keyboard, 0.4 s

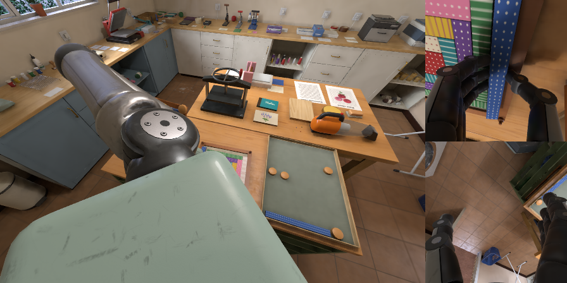R 462 285 -247, 0 100 0, -44 0 90, 126, tips 0 -75 145, 23 74 147, 0 74 147, -23 74 147. L -73 688 386, 19 98 5, -96 18 21, 21, tips 0 22 145, 23 -15 147, 0 -16 146, -23 -17 147. Base. Head 64 52. Camera 727, 0 79 62, 100 0 0

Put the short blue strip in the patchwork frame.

L> a1 r1 s3 e1 x15 thumb 0 5 2 index 0 -2 1 middle 0 -2 1 ring 0 -3 1
